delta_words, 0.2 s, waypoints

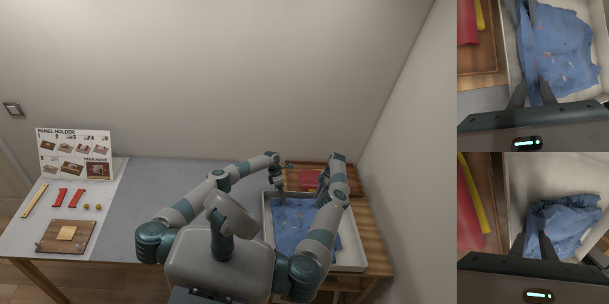R 487 1300 939, -30 88 -36, -4 -39 -92, 32. L 319 1299 947, 32 87 -38, -4 -39 -92, 32. Base. Camera 1349, 1 70 71, 100 -2 0

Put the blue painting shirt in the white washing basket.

R up 7 away 3 tipaway 1 ccw 1 L right 1 up 6 away 2 tipaway 1 B500500500
